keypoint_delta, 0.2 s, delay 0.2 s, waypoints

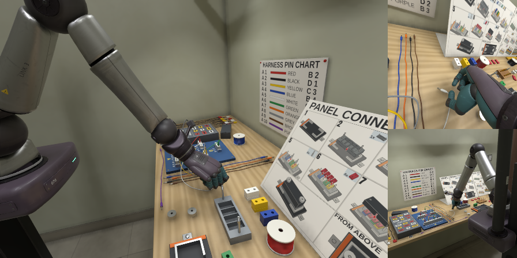R 20 377 487, 11 97 20, 87 0 -49, 5, tips 18 33 106, 18 62 108, 7 44 74, -10 40 66, -21 39 59. Base. Camera 405, -4 35 94, 99 12 0

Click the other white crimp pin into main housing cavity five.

R505520510496500502504500498t500500500i500500500m500500499r500500499l501500500 B500500500
